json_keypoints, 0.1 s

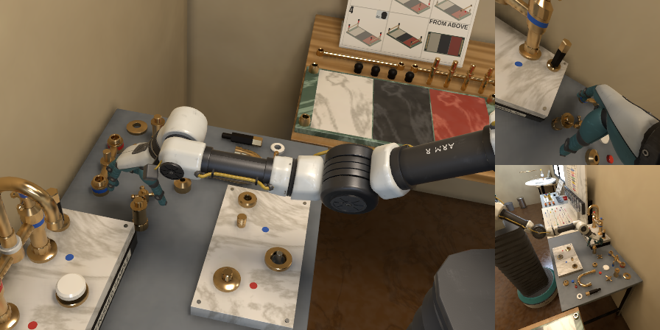R 600 -485 110, 0 0 -100, 90 -43 0, 96, tips 15 -12 123, 23 105 124, 6 104 125, -10 40 66, -21 40 59. Base. Camera 504 299 938, -12 -72 -69, -99 9 8
{"arm": {"points": [600.7, -485.6, 230.2, 547.9, -460.5, 110.4, 652.6, -510.5, 110.0], "thumb": [14.9, -12.2, 123.0], "index": [23.5, 105.5, 124.3], "middle": [6.3, 104.1, 125.2], "ring": [-9.9, 40.3, 65.8], "little": [-20.9, 39.6, 59.3]}, "base": [0.0, 0.0, 0.000]}

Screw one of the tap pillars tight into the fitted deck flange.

{"arm": {"points": [601.0, -485.6, 227.9, 555.6, -464.0, 108.1, 645.5, -507.0, 107.7], "thumb": [14.9, -1.1, 124.0], "index": [23.5, 90.4, 125.3], "middle": [6.3, 91.8, 125.2], "ring": [-10.0, 40.1, 66.0], "little": [-20.7, 39.6, 59.3]}, "base": [0.1, -0.1, 0.000]}
